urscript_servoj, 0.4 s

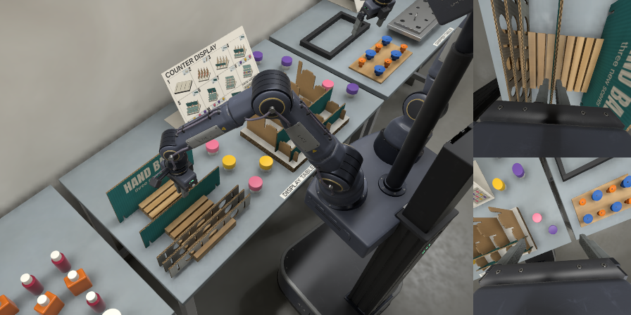R joints -2 4 -7 95 -21 69 6, 435 -335 329, 20 -3 -98, -15 -99 0, 110. L joints 23 26 -33 87 2 55 47, 352 560 143, -1 -1 -100, 99 17 -1, 13. Torso joints 582. Base. Camera -310 854 1183, 50 -38 -78, -61 -79 0
servoj([-0.0267, 0.0618, -0.1240, 1.6516, -0.3661, 1.2014, 0.1091]) # right
rq_move(0) # right
servoj([0.4087, 0.4511, -0.5693, 1.5254, 0.0296, 0.9593, 0.8288]) # left
rq_move(224) # left
set_torso([0.582])
set_base([0.000, 0.000, 0.0000])

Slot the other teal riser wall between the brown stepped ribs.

servoj([0.4745, 0.5516, -0.5397, 1.5333, 0.0825, 0.8430, 0.7870]) # left
